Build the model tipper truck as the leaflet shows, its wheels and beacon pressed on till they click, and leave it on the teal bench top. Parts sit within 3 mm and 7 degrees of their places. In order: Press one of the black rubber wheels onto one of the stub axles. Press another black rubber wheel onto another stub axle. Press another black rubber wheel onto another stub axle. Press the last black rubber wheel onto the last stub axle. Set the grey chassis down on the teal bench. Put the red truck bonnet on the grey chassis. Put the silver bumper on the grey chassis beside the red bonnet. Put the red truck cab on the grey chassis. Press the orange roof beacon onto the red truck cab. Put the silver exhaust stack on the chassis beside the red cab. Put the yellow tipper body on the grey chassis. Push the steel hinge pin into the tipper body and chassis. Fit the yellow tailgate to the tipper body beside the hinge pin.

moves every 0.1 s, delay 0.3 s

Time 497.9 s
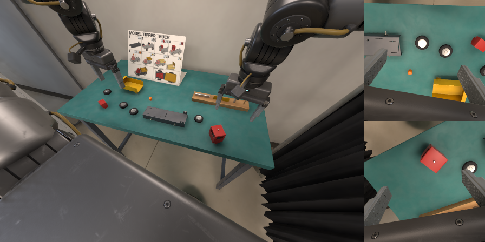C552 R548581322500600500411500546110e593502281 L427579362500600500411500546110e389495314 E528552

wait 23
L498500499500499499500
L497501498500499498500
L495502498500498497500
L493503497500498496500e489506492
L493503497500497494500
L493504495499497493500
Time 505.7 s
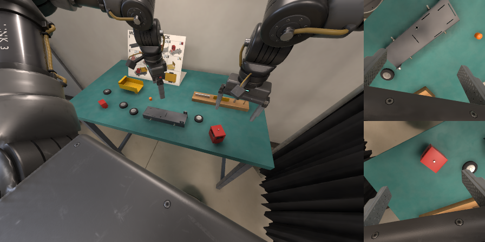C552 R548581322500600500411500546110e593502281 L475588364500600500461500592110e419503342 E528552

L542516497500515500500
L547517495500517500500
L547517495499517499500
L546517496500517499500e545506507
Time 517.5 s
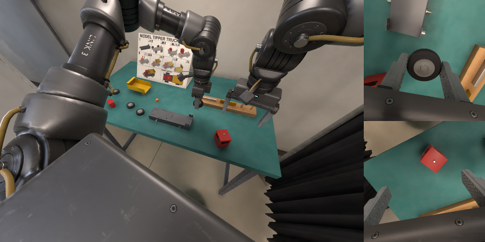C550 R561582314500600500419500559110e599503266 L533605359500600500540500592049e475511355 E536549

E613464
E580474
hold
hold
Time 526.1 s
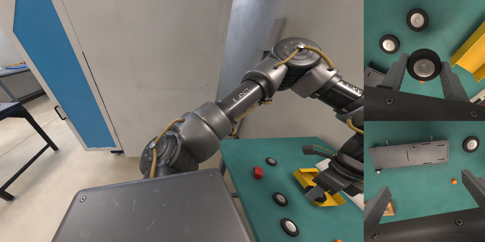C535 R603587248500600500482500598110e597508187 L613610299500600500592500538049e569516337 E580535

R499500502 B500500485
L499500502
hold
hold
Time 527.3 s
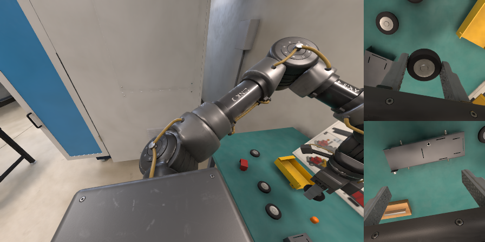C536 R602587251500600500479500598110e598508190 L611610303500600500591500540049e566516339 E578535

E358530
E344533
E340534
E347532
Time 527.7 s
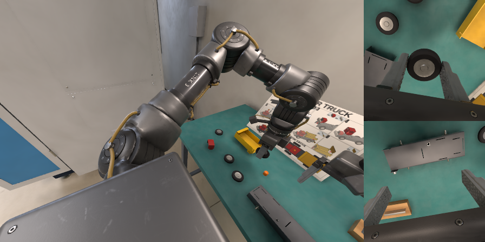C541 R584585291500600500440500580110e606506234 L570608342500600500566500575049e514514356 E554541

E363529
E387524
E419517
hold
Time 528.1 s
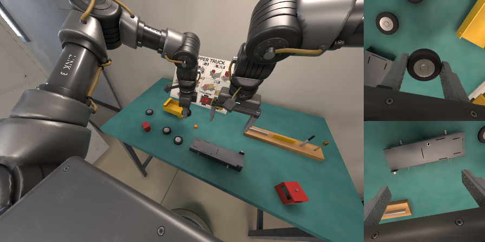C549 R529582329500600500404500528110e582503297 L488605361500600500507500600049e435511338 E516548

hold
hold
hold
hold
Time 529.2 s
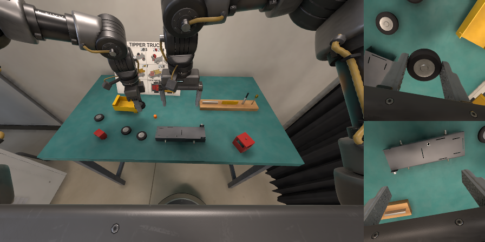C552 R501582333500600500400500503110e560502317 L452604353501600502482499598049e405510315 E500552

R499512499500517500500e497497499 L494495501509516493500
R500512499500517500500e497498499 L494495501509516493500
R500512499500517500500 L494494501509516493500
R500512499500517500500 L494494501509516494500
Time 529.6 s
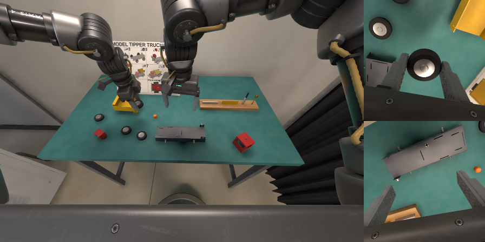C552 R501586332500600500403500523096e559501317 L450602353510599512500488599049e395510310 E500552

R499512499500516500500 L494494502509515493500
R500512500500516500500 L494494502510515493500
R500512499500517500500 L494494501510516493500
R500512499501517500500 L494494500509516494500
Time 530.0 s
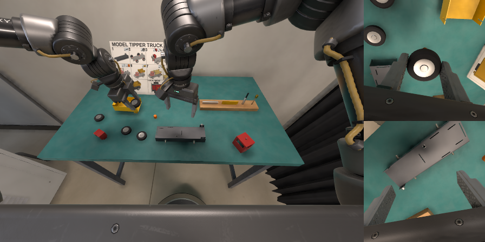C552 R501591332500600500411500545096e558503318 L447600354522595520520475595049e384513304 E500552

R500512498501516500500 L494494499509516494500
R500511499500516500500 L494494499509516493500
R499511499500517500500 L494494499509515493500
R499512499500517500500 L494494500509515493500e481511483
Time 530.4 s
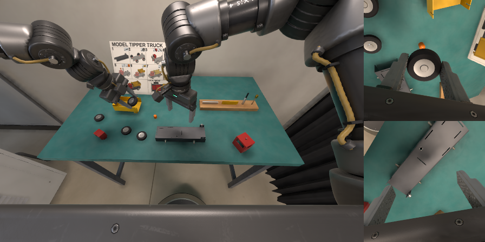C552 R501596332500600500423500564096e558508320 L445597354536590526537461584049e373518297 E500552

R499513499500516500500 L495494499509516494500
R500514499500516500500 L495494499509516493500
R500514499500516500500 L496494499509515493500
R500515498500517500500 L495494499509515493500
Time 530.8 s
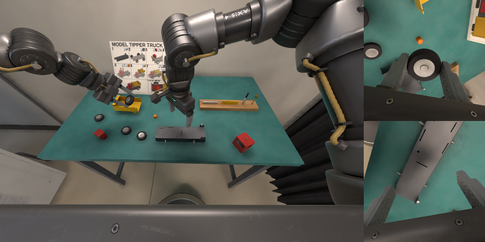C552 R500601331501600500440500580096e558512322 L443595354549582528549447569049e365523290 E500552

R500514499500517500500 L495493498509516494500
R500515498500517500500 L495493498509516494500
R500515499501516500500 L494493498509516493500
R501517499501516500500 L494494498509515493500
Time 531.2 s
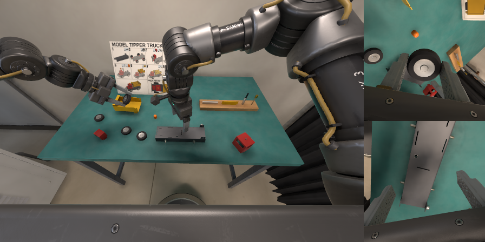C552 R500607331501600500460500592096e557518325 L441593353562574525557435550049e360528285 E500552

R501518500500516500500 L494494498509515493500
R500518500500515501500 L495494498509514494500
R500516500500514501500 L495495498507513495500
R500512500500511500500 L496496498506510496500
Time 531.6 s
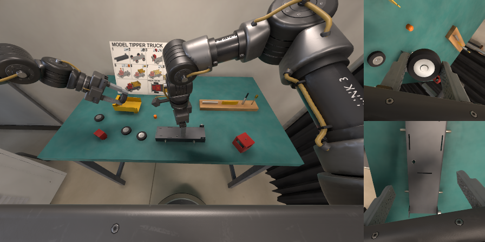C552 R500613330501600500482500598096e557523327 L438590352573565520559425528049e357532282 E500552

R500509500500508500500 L497497498504508497500
hold
R500502500 L499499500501502499500
hold
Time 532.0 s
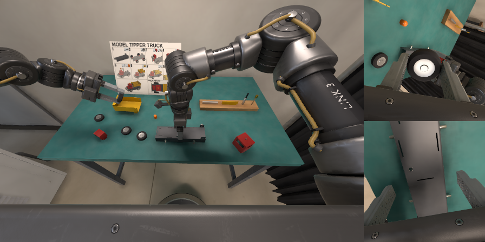C553 R500619331500600500500500600096e556528328 L436588352580558513557419510049e356534281 E500552

hold
hold
hold
hold
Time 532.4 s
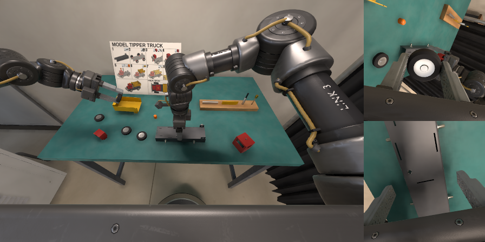C552 R500620331500600500502500600096e557529328 L436588352581557511557418508049e356534281 E500552

L502499499
hold
L501500500
hold
L500500500
hold
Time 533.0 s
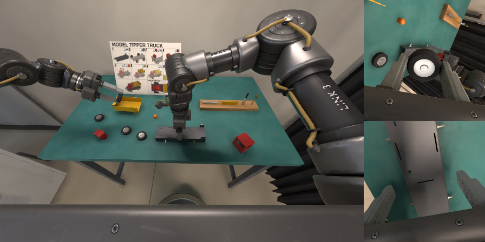C552 R500620331500600500501500600096e557529328 L436588351581557511557418508049e356534281 E500552

R500501499
R500504499
R500508500
R500511501
R500513501500501500500
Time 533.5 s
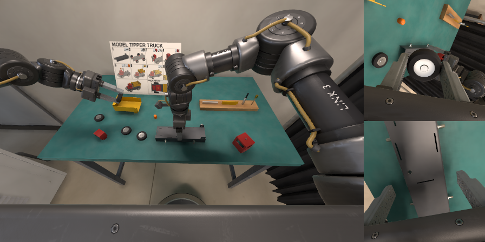C552 R500621330500600500501500600096e556529328 L436588352581557511557418508049e356534282 E500552

R500514500
R500514500
R501514500
R501513500
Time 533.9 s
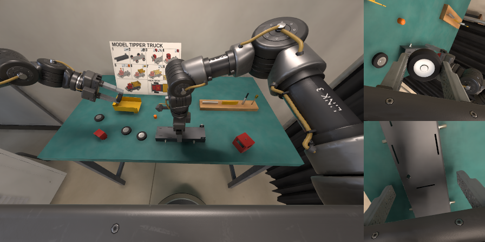C552 R500626331500600500502500600096e556533329 L436588351581557511557418508049e356534281 E500552

R501512500
R500511500
R500509500
R500505500
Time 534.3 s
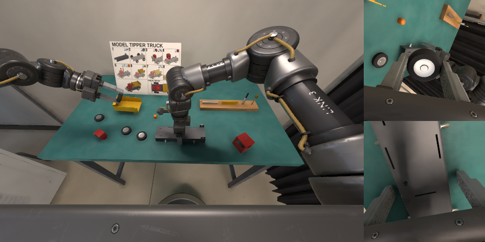C552 R500631331500600500502500600096e555537329 L436588351581557511557418508049e356534281 E500552

hold
hold
R501500499500500500460
R501500500500500500460
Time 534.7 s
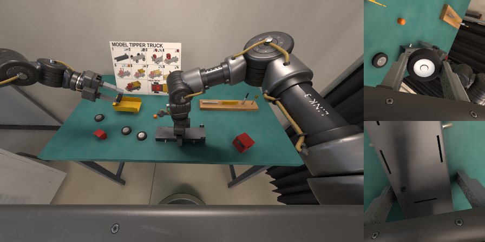C552 R500634331500600500502500600096e555538330 L436588351581557511557418508049e356534281 E500552

R500500500500500500460
R500500500500500500460
R500500500500500500460
R500500500500500500490
R500500500500500500490
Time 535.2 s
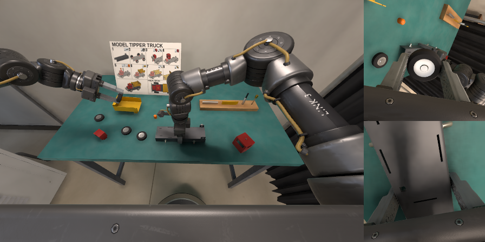C552 R500634331500600500502500600070e555538330 L436588352581557511557418508049e356534281 E500552

R500500500500500500490
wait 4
R500492500e500491498 L504499501
R500484500 L508497503e505495505
R501473500 L514495505
R502468499500501500500 L517493506
R503467501498505502500 L519494506
R503470504496509503500 L518494506
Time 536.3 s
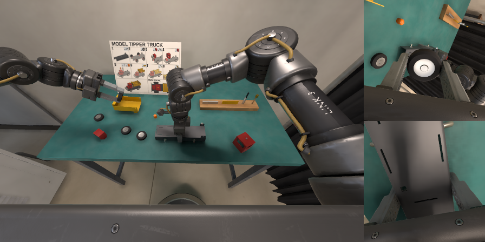C553 R500629331500600500502500600070e556533329 L438587352581557511557418508049e358532283 E500552

R504477507495512504500 L517494506
R506484508495514504500 L517495507
R506489508495515505500 L519494506
R505491508494515505500 L520494506
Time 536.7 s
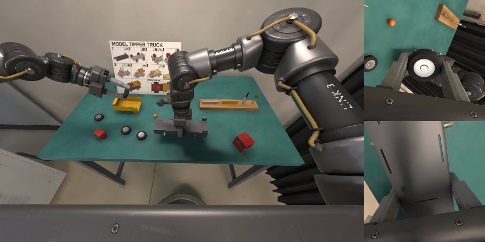C552 R501617332497600497511503599070e561526328 L445584355581557511557418508049e361530288 E500552

R505492508494515505500 L520494505
R505493508495515505500 L518494506
R505493508495515505500 L518494506
R505493508495515505500 L518494506
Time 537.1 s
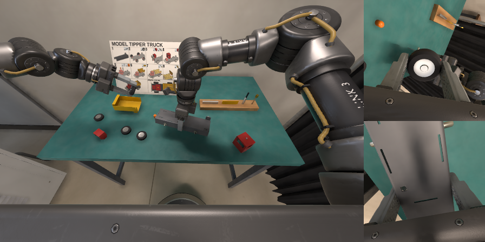C552 R503612335489599491530512595070e569528328 L453582357581557511557418508049e365529292 E500552

R506493508495515505500 L518494506
R506493509495515505500 L518493506
R506493509494515505500 L518494506e512493511
R505494509494515505500 L517495506
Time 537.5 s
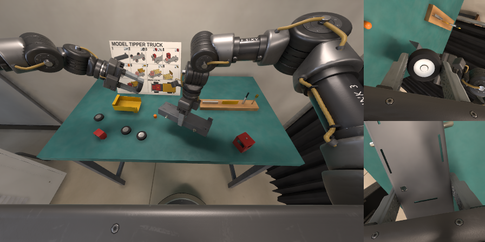C552 R505610338481597487548521585070e577530329 L460580360581557511557418508049e369528297 E500552

R504494508495515505500 L518494507
R505494509495515505500 L518495506
R505494509495514505500 L519494506
R505494510494515505500 L519494505
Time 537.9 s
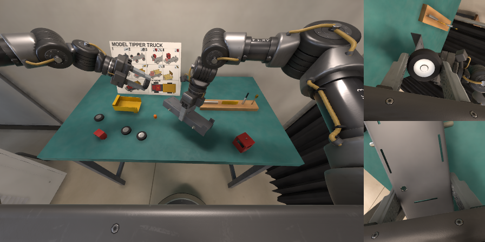C552 R507608342471594484563531571070e584534328 L467578363581557511557418508049e374527301 E500552

R505493510495515505500 L519495505
R505492510495515505500 L518498505
R505492509495515505500 L518501505
R505493509494515505500 L519503505
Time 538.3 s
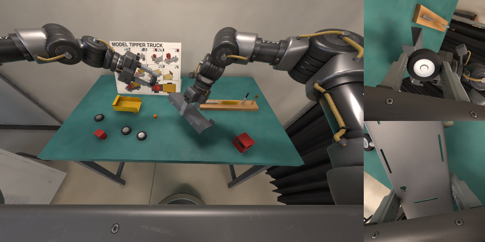C553 R509605346461591485574540554070e591537327 L474576365581557511557418508049e379526306 E500552

R505493510495515505500 L518507504
R505493510495514505500 L518509502
R504494509495513505500 L515510501
R504494509495512504500 L514508501
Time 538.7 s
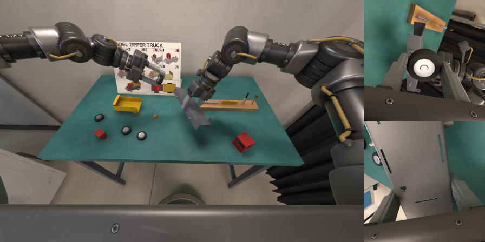C552 R511603350452587487580549535070e597540326 L482577367581557511557418508049e384526310 E500552

R504495507497510503500 L510506501e509500506
R503496505498507502500 L508504501
R502498502499504502500 L504503500
hold
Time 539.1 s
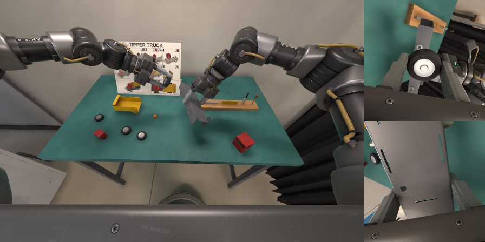C553 R512600354445583490581556517070e602543325 L488581368581557511557418508049e388528313 E500552

hold
R499499499
hold
L501500500
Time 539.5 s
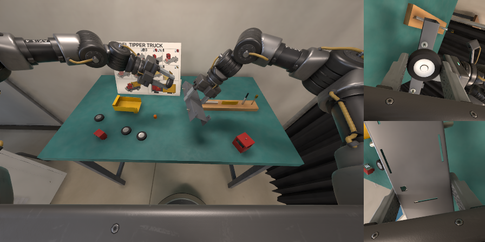C552 R513600355443582492581558512070e603544324 L489582368581557511557418508049e389528314 E500552

L504502501
L507504502
L510507503
L512508503500501501500
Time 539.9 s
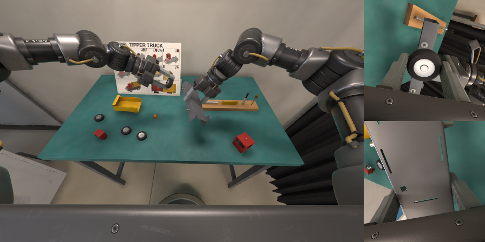C552 R513600355443582492581557512070e603544324 L490582368581557511557418508049e389528314 E500552

L513509503
L512508503
L512509502
L511508502
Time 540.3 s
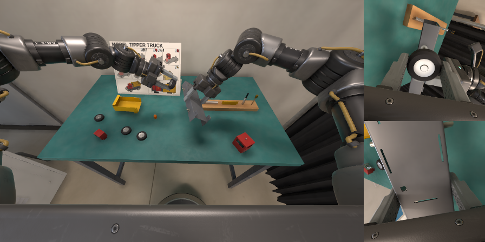C553 R513600355443582492581557512070e603544324 L494585370581558511557418507049e393530317 E500552

L511508502
L509507502
L507505500
L504503499
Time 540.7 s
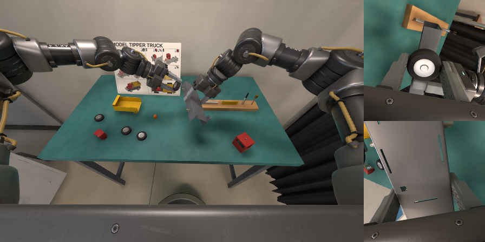C552 R513600355443582492581557512070e603544324 L498588371581558510557418507049e397532320 E500552

hold
hold
hold
L501500499500499500500
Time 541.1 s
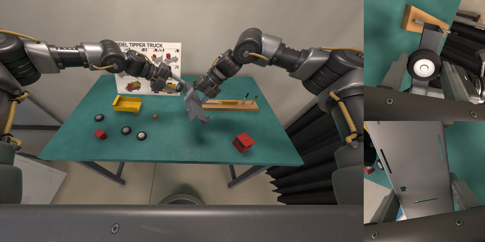C553 R513600355443582492581557512070e603544324 L501590371581558511557418507049e398533320 E500552

L502500499
L502500499500499501500
hold
L501500500
L501501500
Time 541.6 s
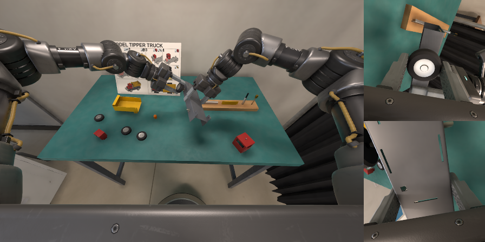C552 R513600355443582492581557512070e603544324 L501590371581558511557418508049e399533321 E500552

L502501500
L502501500
L502501500
L502501500
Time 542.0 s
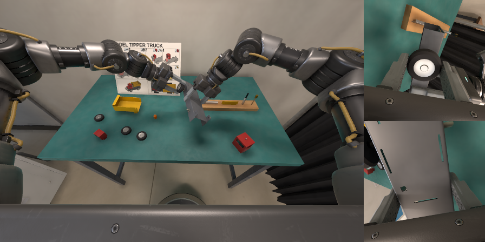C552 R513600355443582492581557512070e603544324 L502591371580559512558419508049e399533321 E500552

L503502500
L504502500
L504502500
L503501500
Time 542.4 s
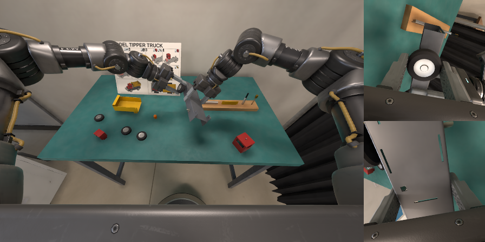C552 R513600355443582492581557512070e603544324 L502591371580559512558419508049e400533321 E500552

L503501500
L503502500
L503502499
hold
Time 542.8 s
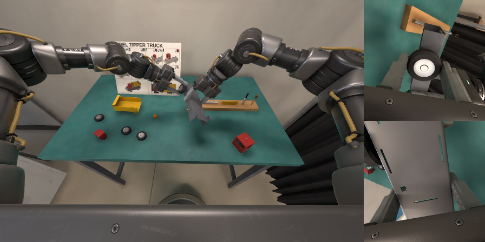C553 R513600355443582492581557512070e603544324 L504592371580559511558419508049e401534322 E500552

L502501499
hold
hold
L503502499
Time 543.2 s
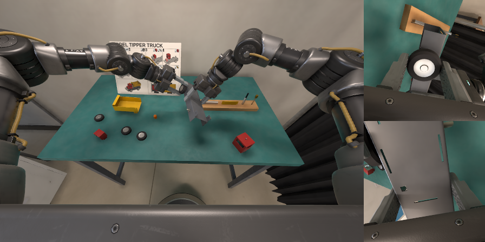C553 R513600355443582492581558511070e604544324 L504593371581558512558419508049e401535322 E500552

L504503500
L505504500
L505504500
L505504499
R496497499501498500500 L505504499
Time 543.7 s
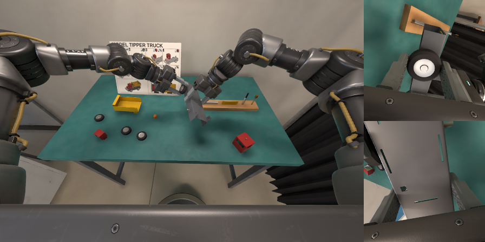C552 R514600355443582492581557510070e604544324 L505593372581558512557419508049e402535322 E500552

L505504499
L505503499
L505503499
hold
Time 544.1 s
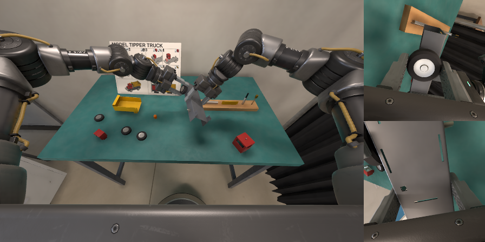C552 R514601355444582492582557509070e604544324 L506594372581558512557419508049e402536323 E500552

hold
L502501498
L500499498
L499498498
L498497498
R498498500 L498498498
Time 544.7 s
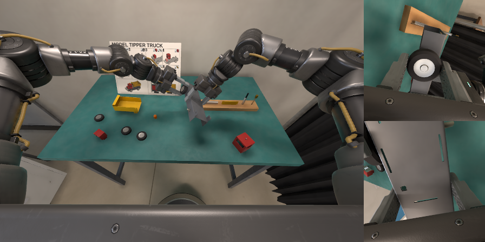C553 R514601355444582492582557509070e603544324 L505594372580558512558419508049e402535322 E500552

L498498498
L498497498
L497496498
hold
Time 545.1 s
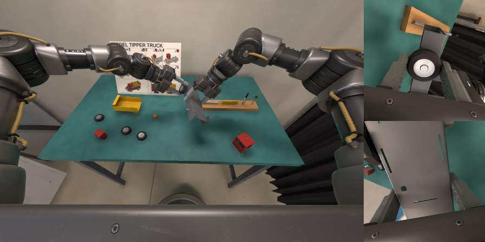C552 R513600355443582492581557511070e603544324 L504593372580558512558419508049e401535322 E500552

L498498499
hold
hold
L501500500499501500527
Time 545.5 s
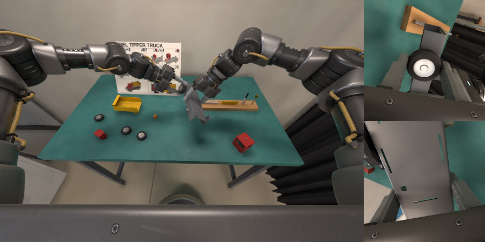C552 R512600355443582492581558513070e603544324 L504592371580559512558419508049e401534322 E500552

L503501499
L503501499
hold
hold
hold
